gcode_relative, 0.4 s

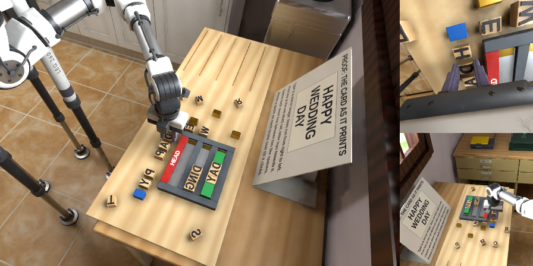R 590 210 32, -1 0 -100, 96 28 -1, 29. Base. Camera 897 -122 710, -28 49 -82, 81 58 7

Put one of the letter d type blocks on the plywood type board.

G91 G1 X-0.2 Y-0.1 Z-0.4 A0.0 B0.1 C0.0 S43.7
